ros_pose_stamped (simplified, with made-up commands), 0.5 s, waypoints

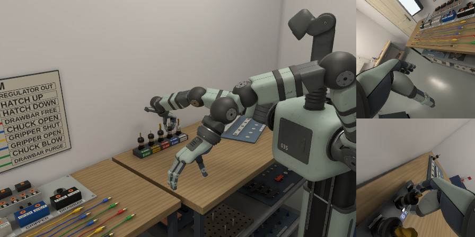R 285 -744 948, -1 0 -100, -91 -41 1, 29, tips 10 18 104, 19 59 106, 5 59 105, -9 36 48. L 570 72 1155, 0 0 -100, -100 0 0, 81, tips 13 10 103, 18 -89 104, 3 -89 105, -11 -90 102. Base. Camera 872 690 1579, -38 -86 -35, -91 42 -3
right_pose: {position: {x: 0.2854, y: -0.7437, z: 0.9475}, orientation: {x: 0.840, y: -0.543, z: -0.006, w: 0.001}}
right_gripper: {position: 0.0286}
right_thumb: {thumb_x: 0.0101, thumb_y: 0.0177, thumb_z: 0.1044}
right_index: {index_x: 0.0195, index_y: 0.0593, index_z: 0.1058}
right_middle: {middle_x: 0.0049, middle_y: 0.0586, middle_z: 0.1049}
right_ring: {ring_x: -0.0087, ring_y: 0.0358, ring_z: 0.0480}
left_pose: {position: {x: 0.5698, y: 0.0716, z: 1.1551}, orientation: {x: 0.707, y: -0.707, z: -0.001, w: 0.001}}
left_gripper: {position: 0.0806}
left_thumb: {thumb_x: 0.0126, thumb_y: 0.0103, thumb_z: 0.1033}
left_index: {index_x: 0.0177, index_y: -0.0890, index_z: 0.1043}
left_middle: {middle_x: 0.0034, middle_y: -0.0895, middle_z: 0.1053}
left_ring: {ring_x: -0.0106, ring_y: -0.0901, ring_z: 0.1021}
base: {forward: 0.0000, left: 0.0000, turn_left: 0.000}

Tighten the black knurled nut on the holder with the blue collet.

right_pose: {position: {x: 0.2860, y: -0.7443, z: 0.9475}, orientation: {x: 0.835, y: -0.550, z: -0.008, w: -0.003}}
right_gripper: {position: 0.0388}
right_thumb: {thumb_x: 0.0123, thumb_y: 0.0122, thumb_z: 0.1044}
right_index: {index_x: 0.0194, index_y: 0.0656, index_z: 0.1058}
right_middle: {middle_x: 0.0051, middle_y: 0.0649, middle_z: 0.1049}
right_ring: {ring_x: -0.0087, ring_y: 0.0353, ring_z: 0.0496}
left_pose: {position: {x: 0.5700, y: 0.0716, z: 1.1550}, orientation: {x: 0.707, y: -0.707, z: -0.001, w: 0.001}}
base: {forward: 0.0001, left: 0.0000, turn_left: 0.000}
